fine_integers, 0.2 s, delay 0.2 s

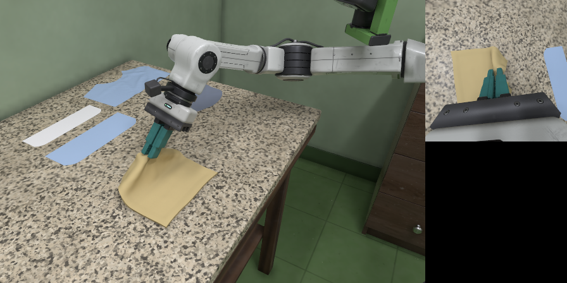R 367 703 839, -23 53 -81, 71 67 23, 7. Camera -249 731 1286, 79 -21 -57, -25 -97 2
36680,70271,83873,-9618,-24591,-5992,686

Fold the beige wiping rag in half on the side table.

35973,69595,84301,-9520,-24731,-6477,78
